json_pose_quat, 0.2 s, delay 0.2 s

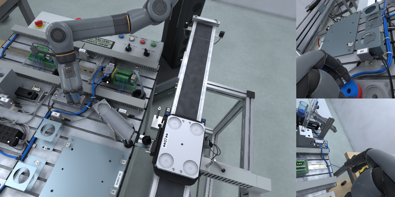R 606 3 1134, 0 0 -100, 100 0 0, 96, tips 17 -13 122, 29 106 124, 6 107 125, -18 107 121. L 705 418 847, 0 -1 -100, -17 -98 1, 27, tips 17 -27 123, 26 -71 124, 6 -70 124, -13 -41 60. Camera 710 878 1514, -31 -42 -85, -87 49 8
{"right": {"position": [0.606, 0.003, 1.134], "rotation": [0.000, -0.707, -0.708, 0.000], "gripper": 0.096, "thumb": [0.017, -0.013, 0.122], "index": [0.029, 0.106, 0.124], "middle": [0.006, 0.107, 0.125], "ring": [-0.018, 0.107, 0.121]}, "left": {"position": [0.705, 0.418, 0.847], "rotation": [0.003, 0.996, -0.087, 0.000], "gripper": 0.027, "thumb": [0.017, -0.027, 0.123], "index": [0.026, -0.071, 0.124], "middle": [0.006, -0.070, 0.124], "ring": [-0.013, -0.041, 0.060]}}

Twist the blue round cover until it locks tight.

{"left": {"position": [0.705, 0.418, 0.842], "rotation": [0.002, 0.994, -0.113, 0.000], "gripper": 0.011, "thumb": [0.017, -0.032, 0.122], "index": [0.026, -0.066, 0.123], "middle": [0.006, -0.067, 0.124]}}
